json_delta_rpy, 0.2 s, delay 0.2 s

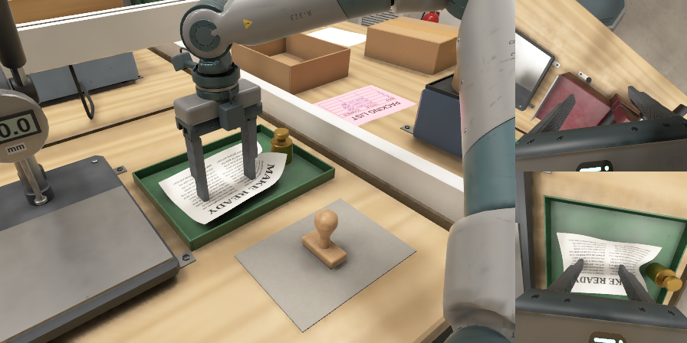R 370 -639 16, 0 0 -100, -69 -72 0, 85. L 678 -79 245, 0 0 -100, 0 100 0, 128. Camera 214 -121 409, 16 -81 -57, -98 -17 -3

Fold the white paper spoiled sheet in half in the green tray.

{"right": {"grip": 0.72}}
